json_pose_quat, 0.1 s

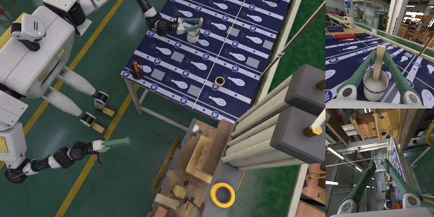R 633 -157 185, 79 61 0, 0 0 -100, 26. L 657 725 146, 74 66 -12, 67 -74 0, 24. Camera 890 -232 1223, -16 29 -95, 89 45 -1
{"right": {"position": [0.633, -0.157, 0.185], "rotation": [0.635, -0.635, 0.311, -0.311], "gripper": 0.026}, "left": {"position": [0.657, 0.725, 0.146], "rotation": [0.238, -0.701, -0.267, -0.617], "gripper": 0.024}}

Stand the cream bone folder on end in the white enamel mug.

{"right": {"position": [0.633, -0.158, 0.185]}, "left": {"position": [0.657, 0.725, 0.141], "gripper": 0.000}}
